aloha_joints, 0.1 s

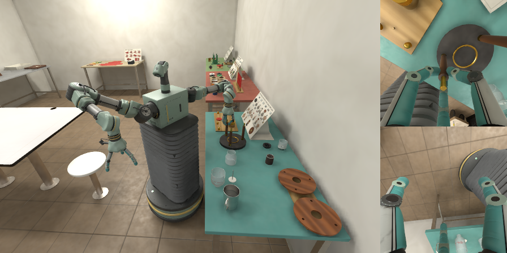R joints 38 133 -48 138 -90 77 81, 172 -471 219, 0 0 -100, 0 100 0, 142, tips 0 -82 147, 71 41 147, -71 41 147. L joints 78 81 -73 137 -127 117 36, 306 358 143, 0 0 -100, 95 32 0, 14, tips 0 15 146, 13 -9 146, -13 -7 146. Torso joints 261. Base. Camera 981 -751 867, -61 62 -50, 73 68 -4
[1.359, 1.406, -1.277, 2.396, -2.210, 2.034, 0.627, 0.10, 0.000, 0.015, 0.146, 0.013, -0.009, 0.146, -0.013, -0.007, 0.146, 0.658, 2.320, -0.845, 2.404, -1.567, 1.347, 1.413, 1.00, 0.000, -0.082, 0.147, 0.071, 0.041, 0.147, -0.071, 0.041, 0.147, 0.261, 0.000, 0.000, 0.000]

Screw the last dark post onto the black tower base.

[1.387, 1.410, -1.309, 2.396, -2.204, 2.021, 0.029, 0.00, 0.000, -0.001, 0.138, -0.006, 0.005, 0.134, 0.006, 0.003, 0.134, 0.658, 2.320, -0.844, 2.404, -1.567, 1.347, 1.414, 1.00, 0.000, -0.082, 0.147, 0.071, 0.041, 0.147, -0.071, 0.041, 0.147, 0.261, 0.000, 0.000, 0.000]
